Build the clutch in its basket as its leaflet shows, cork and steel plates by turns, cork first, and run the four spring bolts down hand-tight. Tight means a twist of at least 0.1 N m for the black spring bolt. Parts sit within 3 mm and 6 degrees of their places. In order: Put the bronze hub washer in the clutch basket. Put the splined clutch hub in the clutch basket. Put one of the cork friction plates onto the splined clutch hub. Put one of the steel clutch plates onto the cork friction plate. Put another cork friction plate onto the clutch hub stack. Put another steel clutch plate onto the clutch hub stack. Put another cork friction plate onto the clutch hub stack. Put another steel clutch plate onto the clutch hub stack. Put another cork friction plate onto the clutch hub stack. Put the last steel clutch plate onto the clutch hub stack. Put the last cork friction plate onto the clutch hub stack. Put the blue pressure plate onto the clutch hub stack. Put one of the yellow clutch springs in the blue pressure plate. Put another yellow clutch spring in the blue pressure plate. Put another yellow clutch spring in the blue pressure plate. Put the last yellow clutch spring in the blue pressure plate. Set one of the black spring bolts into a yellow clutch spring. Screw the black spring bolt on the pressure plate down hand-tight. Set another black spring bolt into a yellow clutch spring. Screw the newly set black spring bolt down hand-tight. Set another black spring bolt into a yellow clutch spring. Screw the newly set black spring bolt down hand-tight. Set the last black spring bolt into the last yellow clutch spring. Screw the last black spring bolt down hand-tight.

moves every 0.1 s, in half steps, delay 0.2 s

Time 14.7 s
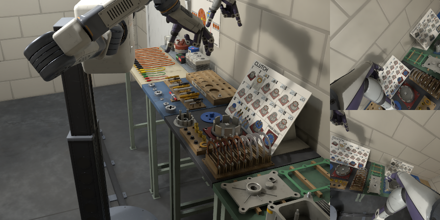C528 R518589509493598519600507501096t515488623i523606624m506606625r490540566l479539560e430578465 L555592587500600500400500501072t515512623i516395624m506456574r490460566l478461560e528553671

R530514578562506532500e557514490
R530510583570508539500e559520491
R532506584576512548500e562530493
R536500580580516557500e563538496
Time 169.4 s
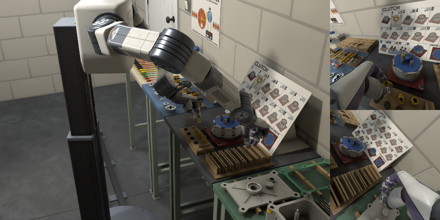C528 R576684527501600500572499569010t515534624i523559625m506559626r490540566l479539559e506582481 L533702608537588472446496416005t515468624i516440626m507456564r490458558l478459553e498659680

L534478506513496517500e588412480
L532482505513496517500e555438482
L539478500514496523500e549442473
L556474500519494530500e554434460
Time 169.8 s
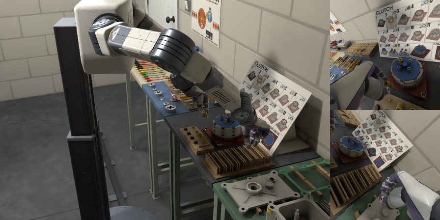C528 R576685527500600500572499569010t515534624i523559625m506559626r490540566l479539559e506582481 L543695608520597485450497413005t515468624i516440626m507456564r490458558l478459553e517644675

L568474499521494536500e555424451
L575482498522494537500e549422441
L564496498518494529500e535436444
L546512502511496516500e517464459
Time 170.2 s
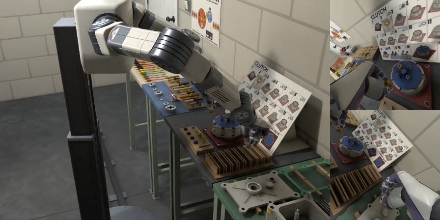C528 R576684527501600500572499569010t515534624i523559625m506559626r490540566l479539559e506582481 L552690609502600498454499411005t515468624i516440626m507456564r490458558l478459553e527632668

L524518503e505490475
L508510502502500501500
hold
L500500500
